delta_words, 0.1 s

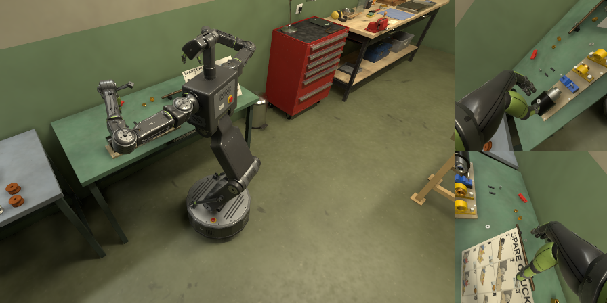R -242 825 1680, 0 100 1, -100 -1 4, 96, tips 15 -11 123, 21 102 125, 4 100 125, -13 103 122, -28 98 106. L -579 824 1138, 0 100 0, 48 0 -88, 26, tips 15 -26 124, 24 -67 126, 6 -67 125, -10 -40 66, -21 -39 60. Base. Camera 1980, 0 71 71, 100 0 0

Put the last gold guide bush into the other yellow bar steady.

R right 10 away 10 tipnear 1 cw 5 tipright 3 close 21t500513501i500488500m500488500r500488499l501490504 L right 0 open 1t500500500i500500500m500500500r500500500l500500499 B500500500
